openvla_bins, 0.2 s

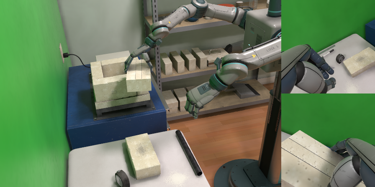R -10 -114 1428, 2 95 32, -100 2 0, 93, tips 15 -15 120, 21 110 116, 4 109 121, -13 112 116, -28 104 97. L 197 57 1052, 2 69 72, 97 -18 14, 5, tips 15 -38 122, 21 -58 122, 4 -57 123, -12 -58 120, -28 -60 108. Camera 997, -8 -85 -52

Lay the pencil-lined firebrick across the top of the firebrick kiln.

109 113 157 128 135 132 255 127 127 128 128 128 128 128 128 128 128 128 128 128 125 129 128 128 128 128 128 128 15 128 128 128 128 128 128 128 128 128 128 128 128 128 128 128
